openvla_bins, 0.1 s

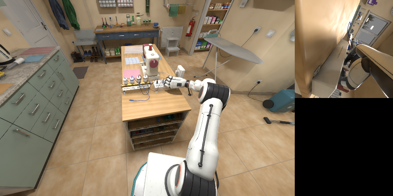R 210 -179 999, -35 -50 79, -94 24 -26, 10, tips 24 44 154, 25 90 157, 9 61 105, -14 57 94, -30 56 84. Camera 686, 0 -68 -74

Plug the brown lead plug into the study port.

128 126 127 128 128 128 19 128 128 128 128 128 128 128 128 128 128 128 128 128 128 128
